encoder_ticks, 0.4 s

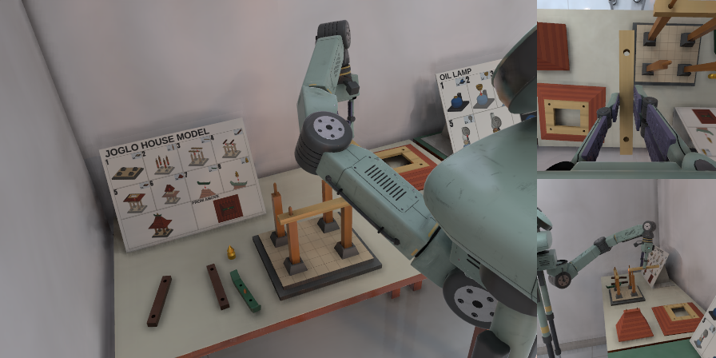R joints -26 115 83 65 62 115 141, 758 -91 266, -20 2 -98, 12 99 0, 21. Torso joints 601. Base. Camera -73 477 768, 79 -32 -53, -43 -90 -10
1751,3354,2992,2782,2756,3361,3658,21,601,0,0,2048

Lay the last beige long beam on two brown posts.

1682,3356,2978,2833,2735,3347,3587,0,601,0,0,2048
